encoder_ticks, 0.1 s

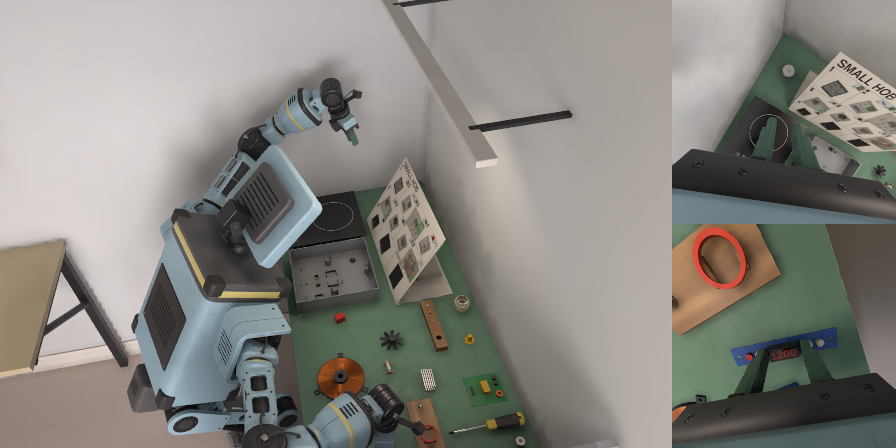R joints 96 116 -74 122 95 -76 41, 276 -557 21, 0 0 -100, -56 -83 0, 45. L joints 152 25 -84 49 91 -105 25, 662 270 353, 29 -1 -96, 0 -100 1, 22. Torso joints 305. Base. Camera -58 -1140 1454, 30 67 -68, 88 -47 -8
3141,3370,1201,3437,3132,1184,2510,45,3780,2335,1093,2603,3088,856,2328,22,305,0,0,2048

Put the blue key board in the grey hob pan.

3140,3370,1199,3437,3131,1186,2510,11,3780,2335,1092,2602,3088,856,2328,22,305,0,0,2048
